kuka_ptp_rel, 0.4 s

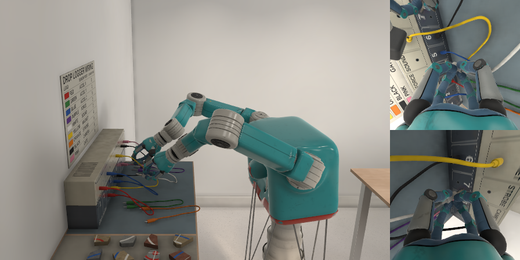R joints 102 50 -85 103 -130 74 -45, 625 -144 82, 77 -6 -64, 40 -74 54, 7, tips 0 -16 123, 6 0 118, 0 4 117, -13 0 122. L joints 125 40 -109 106 -125 43 -42, 569 5 84, 70 -32 -64, -71 -45 -55, 5, tips 0 13 121, 4 0 118, 0 -5 118, -14 0 122. Torso joints 276. Base. Camera 521 1290 650, -10 -95 -29, -100 10 2

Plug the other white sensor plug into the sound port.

R: PTP_REL {A1 0.04, A2 0.03, A3 0.03, A4 0.08, A5 0.03, A6 0.06, A7 0.02}
R: GRIP(0.0)
L: PTP_REL {A1 0.02, A2 0.01, A3 0.01, A4 0.05, A5 -0.01, A6 0.03, A7 0.03}
L: GRIP(0.0)
L: SET_thumb({thumb_x 0.0, thumb_y -2.9, thumb_z -3.2})
L: SET_index({index_x -3.2, index_y 0.0, index_z -5.7})
L: SET_middle({middle_x 0.0, middle_y 3.1, middle_z -5.6})
L: SET_ring({ring_x 2.7, ring_y 0.0, ring_z -5.4})
